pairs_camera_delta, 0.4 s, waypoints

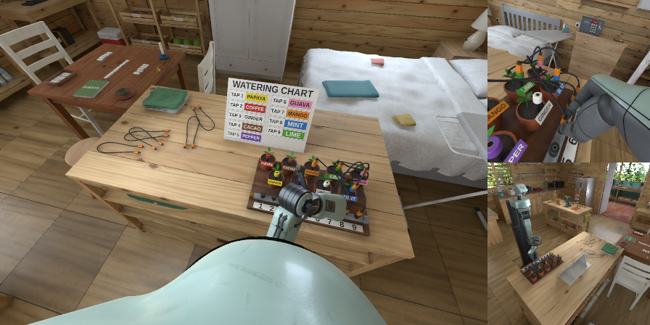R 294 152 717, 15 26 95, 98 11 -19, 1, tips 18 41 149, 22 69 151, 8 53 78, -14 51 69. Base. Camera 1575, 0 -61 -79

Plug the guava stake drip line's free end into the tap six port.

position x=+1 y=+3 z=+1 grip=-1 thumb thumb_x=+2 thumb_y=+10 thumb_z=-3 index index_x=+2 index_y=-11 index_z=-4 middle middle_x=+0 middle_y=+1 middle_z=-2 ring ring_x=+0 ring_y=+0 ring_z=-1 | base forward=+0 left=+0 turn_left=+0.0
